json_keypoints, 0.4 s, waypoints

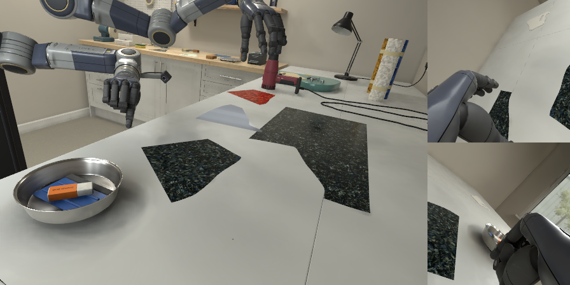R 492 40 68, 33 -51 -79, 56 -57 60, 0, tips 21 44 80, 18 48 125, 6 44 75, -10 40 66, -22 39 60. L 690 259 231, 18 -18 -97, -69 68 -26, 96, tips 15 12 123, 21 -106 124, 4 -106 125, -13 -107 122, -28 -104 102. Camera 897 -363 282, -39 83 -41, 88 46 9
{"right": {"points": [452.0, 101.3, 163.0, 486.2, 45.4, 62.0, 497.5, 34.1, 74.1], "thumb": [21.1, 44.1, 80.3], "index": [17.6, 48.3, 124.7], "middle": [5.9, 43.9, 74.7], "ring": [-10.1, 40.2, 66.2], "little": [-22.4, 38.7, 59.8]}, "left": {"points": [667.9, 280.8, 347.1, 650.3, 298.3, 216.1, 729.8, 219.4, 246.3], "thumb": [15.1, 12.0, 123.1], "index": [21.1, -105.7, 124.2], "middle": [4.0, -106.2, 125.3], "ring": [-12.5, -106.9, 121.5], "little": [-28.1, -104.4, 102.2]}}

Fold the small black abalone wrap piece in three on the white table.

{"right": {"points": [446.1, 127.0, 129.2, 479.1, 67.3, 30.0, 489.3, 55.5, 42.5], "thumb": [21.6, 44.5, 80.0], "index": [16.6, 49.0, 124.8], "middle": [5.9, 43.9, 74.6], "ring": [-10.1, 40.1, 66.6], "little": [-22.0, 38.7, 60.3]}, "left": {"points": [668.0, 280.4, 347.2, 650.3, 297.8, 216.3, 729.8, 218.9, 246.4]}}
